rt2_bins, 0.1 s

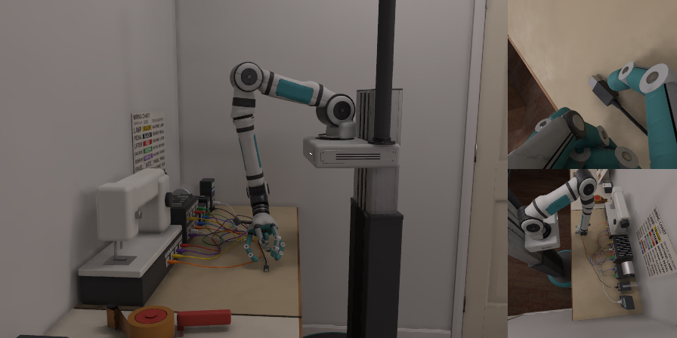R 323 231 45, -10 66 -74, -49 -68 -54, 43, tips 0 26 110, 35 -11 147, -16 -19 77, -22 30 146, -27 -9 146. Base. Camera 384 1657 561, -1 -99 -15, -100 1 0

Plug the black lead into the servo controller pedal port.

0 128 128 128 128 128 128 186 128 128 128 128 128 128 128 128 128 128 128 128 128 128 128 128 128 128
